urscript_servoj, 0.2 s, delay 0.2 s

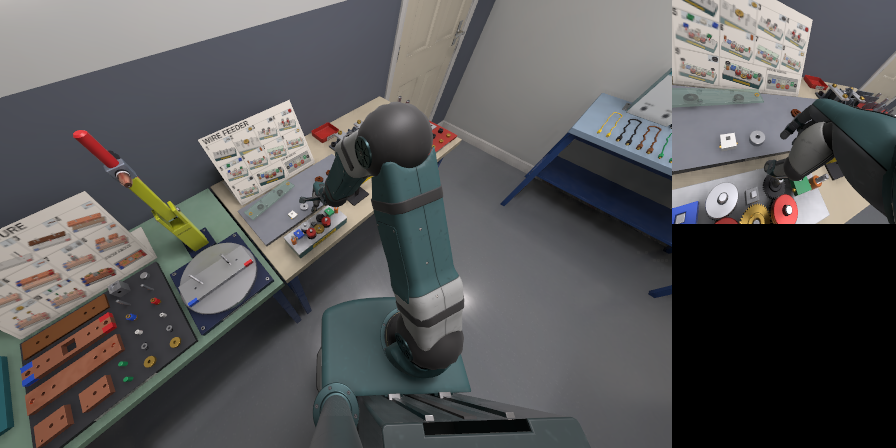R joints -23 34 121 -16 28, 550 244 115, 1 32 -95, 100 2 2, 26, tips 15 18 124, 15 75 125, 6 44 74. Torso joints 716. Base. Head -2 57. Camera 10 171 804, 54 -1 -84, -3 -100 0
servoj([-0.4077, 0.5923, 2.1048, -0.2873, 0.4963])
rq_move(186)
set_thumb([0.015, 0.018, 0.124])
set_index([0.015, 0.075, 0.125])
set_middle([0.006, 0.044, 0.074])
set_torso([0.716])
set_base([0.000, 0.000, 0.0000])
set_head([-0.0270, 0.9995])

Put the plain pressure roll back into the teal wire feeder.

servoj([-0.4299, 0.7219, 1.9845, -0.3797, 0.7636])
set_index([0.015, 0.074, 0.125])
set_middle([0.006, 0.044, 0.075])
set_base([0.000, 0.000, -0.0003])
